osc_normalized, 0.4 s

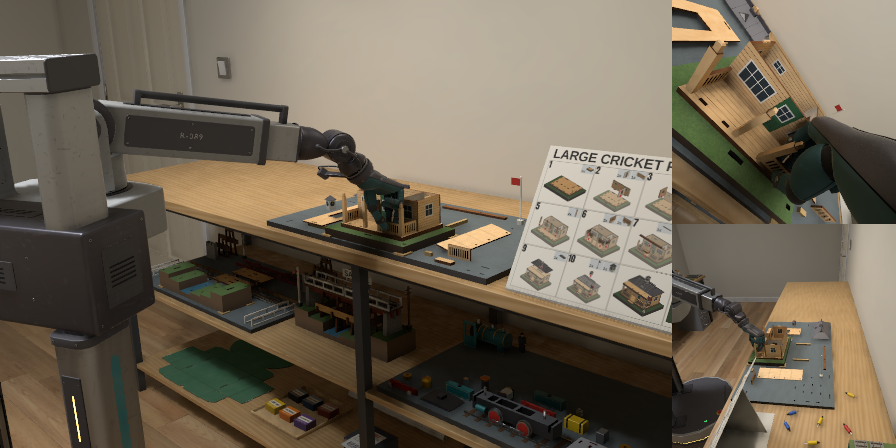R 522 -434 66, -9 -24 -97, 92 -40 1, 5, tips 15 37 122, 24 57 121, 6 58 123, -7 30 66, -17 31 58. Base. Camera -1060 -1054 550, 87 41 -27, 42 -91 -5

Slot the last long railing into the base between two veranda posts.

[0.004, 0.001, 0.009, 0.000, 0.000, 0.000, 0.68, 0.000, -0.020, 0.000, 0.000, 0.034, 0.007, -0.001, 0.017, 0.000, -0.005, 0.006, 0.059, -0.009, 0.005, 0.050, 0.000, 0.000, 0.000]
